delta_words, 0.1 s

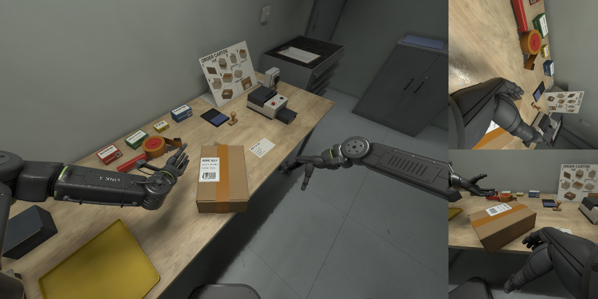R 236 521 323, -44 79 -42, -53 15 83, 75, tips 12 -4 105, 18 83 106, 3 83 105, -10 84 102, -23 81 89. L -148 476 414, 45 -18 87, 33 -88 -35, 75, tips 12 5 104, 18 -83 105, 4 -83 106, -11 -83 102, -23 -80 90. Base. Head 0 49. Camera 1560, 0 75 66, 100 0 0

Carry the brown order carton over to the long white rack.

R left 10 down 8 away 21 tipnear 4 cw 7 tipleft 8 open 1t500500500i500500500m500500500r500500500l499503498 L left 9 up 1 away 6 tipaway 10 cw 4 tipleft 1 close 1t500500500m500500500r500500500l500498499 B500500500
